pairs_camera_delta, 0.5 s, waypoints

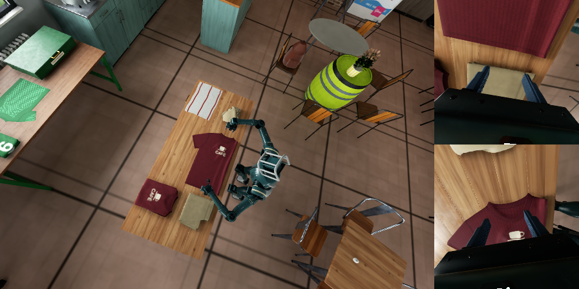R 139 -161 2003, -15 34 93, 93 37 1, 72. L -109 452 1738, -15 35 93, 93 38 1, 70. Base. Camera 2724, 15 -34 -93

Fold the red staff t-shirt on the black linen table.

R: position x=-1 y=+0 z=+0 grip=-3 | L: position x=+0 y=+0 z=+0 | base forward=+48 left=-1 turn_left=+0.0
